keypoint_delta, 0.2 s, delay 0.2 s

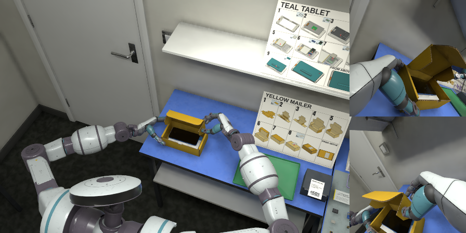R 62 1535 1123, -80 55 25, 23 -10 97, 35, tips 21 30 153, 30 85 154, 6 86 154. L -136 1648 1164, 86 34 -37, -40 0 -92, 119, tips 22 11 152, 30 -136 149, 6 -132 155. Base. Camera 2487, -5 79 61, 100 6 0

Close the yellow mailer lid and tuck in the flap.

R483504493504502513501496503t500500500i500500501m500500500 L500500500504500511495501491t499486502i500516505m499518501 B500500500
